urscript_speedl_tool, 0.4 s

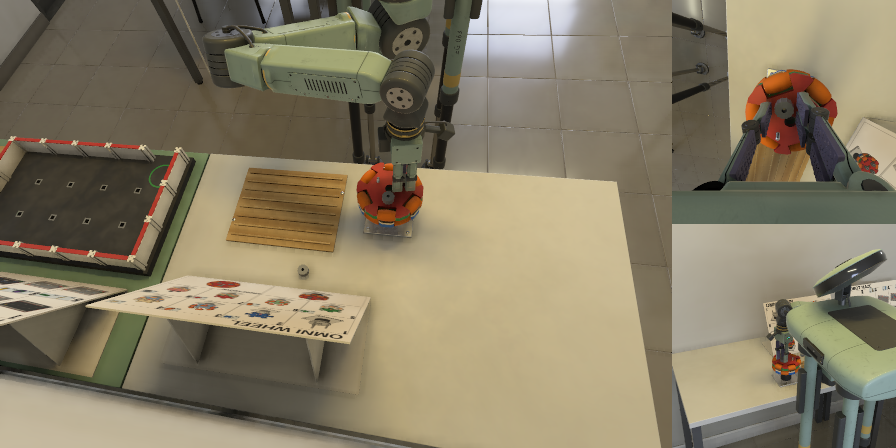R 55 701 482, 0 100 0, 2 0 -100, 32. Base. Camera 838, -10 88 47, 99 12 0

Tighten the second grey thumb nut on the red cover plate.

speedl(in_tool([0.003, -0.002, 0.001, 0.00, 0.01, -2.16]), a=5)
rq_move(188)
set_base([0.000, 0.000, 0.000])
